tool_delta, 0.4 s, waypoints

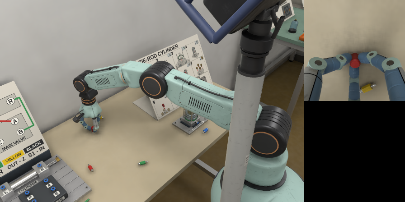R -269 896 974, 0 100 0, -51 0 86, 12, tips 0 -14 146, 13 8 146, -12 7 146. Base. Camera 916, 0 61 79, 100 0 0

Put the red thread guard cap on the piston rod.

R474495455500500500488t500508496i489494494m511494494 B500500500
